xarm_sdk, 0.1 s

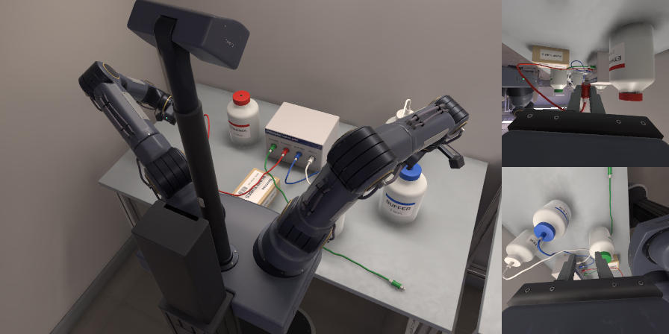R 327 -353 358, 12 29 -95, -96 28 -4, 36. L 419 367 184, 17 -88 -45, 99 15 7, 15. Base. Camera -481 -414 1176, 57 37 -73, 47 -88 -7
right.set_servo_cartesian([326.8, -353.2, 357.9, -177.4, 18.0, -105.2])
right.set_gripper_position(277)
left.set_servo_cartesian([418.6, 366.5, 184.3, 171.1, 63.0, 91.0])
left.set_gripper_position(117)
base.move(0.0, 0.0, 0.0)

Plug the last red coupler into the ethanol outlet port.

right.set_servo_cartesian([299.3, -352.2, 355.7, -178.2, 10.0, -103.4])
left.set_servo_cartesian([446.1, 346.1, 203.7, 170.3, 72.9, 92.7])
left.set_gripper_position(0)
